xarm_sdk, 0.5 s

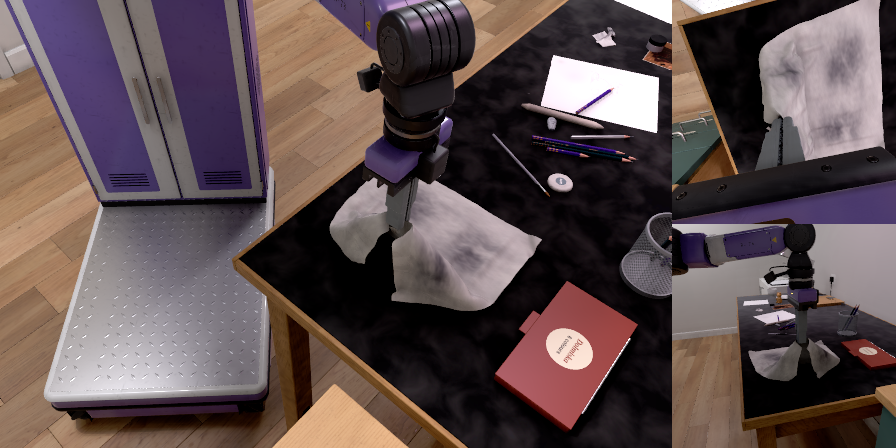R 436 495 870, 0 0 -100, -72 70 0, 2. Camera 920 382 1436, -64 4 -77, 5 100 1
arm.set_servo_cartesian([436.2, 494.7, 869.9, -179.9, -0.1, -134.3])
arm.set_gripper_position(15)

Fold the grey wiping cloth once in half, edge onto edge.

arm.set_servo_cartesian([360.3, 567.3, 865.1, -180.2, -0.1, -134.3])
arm.set_gripper_position(11)
